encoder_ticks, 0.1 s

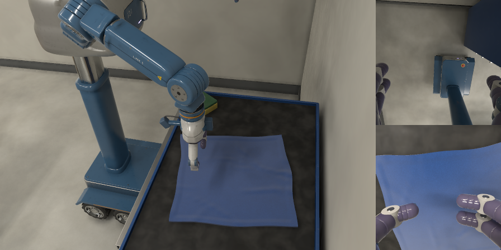R joints 139 42 64 -31 -67 -116, 565 -549 108, 2 2 -100, -13 99 2, 45, tips 0 -33 133, 12 29 131, -12 29 131. L joints 159 0 90 0 -69 90, 547 225 246, 0 0 -100, 0 -100 0, 126, tips 0 75 145, 12 -74 147, -12 -74 147. Torso joints 779. Camera 756 -1120 766, -25 70 -67, 96 27 -8
3628,2530,2780,1696,1280,724,45,0,-33,133,12,29,131,-12,29,131,3861,2048,3069,2049,1266,3072,126,0,75,145,12,-74,147,-12,-74,147,779

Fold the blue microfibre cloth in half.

3600,2581,2706,1693,1263,644,39,0,-29,132,12,25,130,-12,25,130,3861,2048,3068,2048,1266,3072,126,0,75,145,12,-74,147,-12,-74,147,779
